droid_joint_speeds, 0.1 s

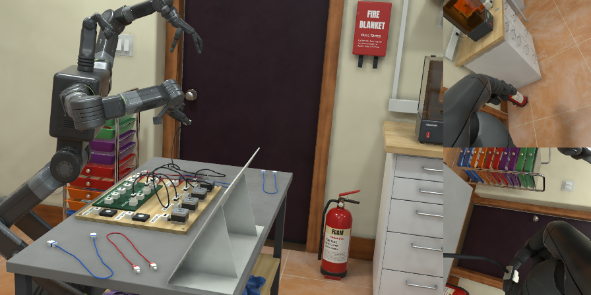R joints 112 75 -95 115 -35 56 61, 424 -183 1045, 60 50 -62, -64 77 1, 6, tips 15 31 124, 17 59 126, 7 45 63, -11 43 56, -22 42 51. L joints 4 136 39 99 123 -77 35, 405 266 1262, 0 0 -100, -100 0 0, 96, tips 15 12 123, 21 -106 124, 4 -106 125, -13 -107 122, -28 -104 102. Torso joints 231. Base. Camera 478 -2303 1498, 4 97 -25, 100 -3 5

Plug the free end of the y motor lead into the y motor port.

[0.01, 0.02, 0.00, 0.03, 0.00, 0.00, 0.01, 1.00, 0.000, 0.000, 0.000, 0.000, 0.000, 0.000, 0.000, 0.000, 0.000, 0.000, 0.000, 0.000, 0.000, 0.000, 0.000, 0.03, -0.01, 0.00, 0.02, 0.00, -0.01, 0.01, 0.00, 0.000, 0.000, 0.000, 0.000, 0.000, 0.000, 0.000, 0.000, 0.000, 0.000, 0.000, 0.000, 0.000, 0.000, 0.000, 0.000, -0.032, 0.001, -0.08]
